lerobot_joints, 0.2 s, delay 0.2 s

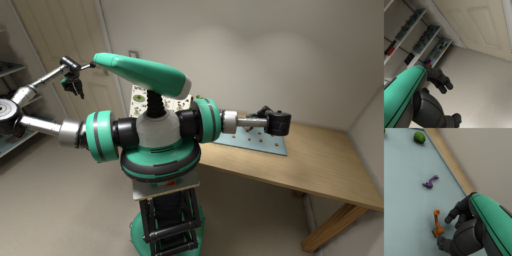R joints 86 118 -105 92 -55 36 131, 288 -643 46, 0 0 -100, 100 2 0, 15, tips 15 25 124, 15 68 125, 7 43 74, -10 41 66, -21 39 59. L joints -8 110 36 115 81 -84 67, 475 368 331, 0 0 -100, -85 -53 0, 45, tips 15 -16 124, 24 -76 125, 6 -77 125, -10 -40 66, -21 -39 59. Torso joints 243. Base. Camera -538 44 835, 74 -24 -63, -28 -96 3
{"right_j1.pos": 86.1, "right_j2.pos": 118.1, "right_j3.pos": -104.6, "right_j4.pos": 91.7, "right_j5.pos": -55.4, "right_j6.pos": 36.0, "right_j7.pos": 131.1, "right_grip.pos": 16, "right_thumb_x.pos": 14.6, "right_thumb_y.pos": 25.5, "right_thumb_z.pos": 124.2, "right_index_x.pos": 15.1, "right_index_y.pos": 67.9, "right_index_z.pos": 125.2, "right_middle_x.pos": 6.6, "right_middle_y.pos": 43.2, "right_middle_z.pos": 74.2, "right_ring_x.pos": -9.9, "right_ring_y.pos": 40.7, "right_ring_z.pos": 65.5, "right_little_x.pos": -21.0, "right_little_y.pos": 39.2, "right_little_z.pos": 59.5, "left_j1.pos": -8.2, "left_j2.pos": 109.8, "left_j3.pos": 35.6, "left_j4.pos": 114.8, "left_j5.pos": 81.4, "left_j6.pos": -83.7, "left_j7.pos": 66.7, "left_grip.pos": 47, "left_thumb_x.pos": 15.3, "left_thumb_y.pos": -16.4, "left_thumb_z.pos": 124.1, "left_index_x.pos": 23.8, "left_index_y.pos": -76.4, "left_index_z.pos": 125.0, "left_middle_x.pos": 6.3, "left_middle_y.pos": -77.0, "left_middle_z.pos": 125.1, "left_ring_x.pos": -10.2, "left_ring_y.pos": -40.3, "left_ring_z.pos": 66.0, "left_little_x.pos": -21.2, "left_little_y.pos": -38.7, "left_little_z.pos": 59.3, "t1.pos": 242.8, "forward.pos": 0.0, "left.pos": 0.0, "turn_left.pos": 0.0}

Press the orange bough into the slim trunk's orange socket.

{"right_j1.pos": 86.6, "right_j2.pos": 116.8, "right_j3.pos": -107.2, "right_j4.pos": 90.6, "right_j5.pos": -54.0, "right_j6.pos": 34.4, "right_j7.pos": 129.4, "right_grip.pos": 16, "right_thumb_x.pos": 14.8, "right_thumb_y.pos": 25.2, "right_thumb_z.pos": 124.2, "right_index_x.pos": 14.9, "right_index_y.pos": 68.2, "right_index_z.pos": 125.2, "right_middle_x.pos": 6.1, "right_middle_y.pos": 43.2, "right_middle_z.pos": 73.9, "right_ring_x.pos": -10.0, "right_ring_y.pos": 40.8, "right_ring_z.pos": 65.2, "right_little_x.pos": -21.4, "right_little_y.pos": 39.2, "right_little_z.pos": 58.8, "left_j1.pos": -8.2, "left_j2.pos": 109.8, "left_j3.pos": 35.6, "left_j4.pos": 114.8, "left_j5.pos": 81.4, "left_j6.pos": -83.7, "left_j7.pos": 66.7, "left_grip.pos": 47, "left_thumb_x.pos": 15.3, "left_thumb_y.pos": -15.9, "left_thumb_z.pos": 123.8, "left_index_x.pos": 23.8, "left_index_y.pos": -76.1, "left_index_z.pos": 125.0, "left_middle_x.pos": 6.4, "left_middle_y.pos": -77.0, "left_middle_z.pos": 125.1, "left_ring_x.pos": -10.2, "left_ring_y.pos": -40.3, "left_ring_z.pos": 66.1, "left_little_x.pos": -20.9, "left_little_y.pos": -38.8, "left_little_z.pos": 59.3, "t1.pos": 242.8, "forward.pos": 0.0, "left.pos": 0.0, "turn_left.pos": 0.0}
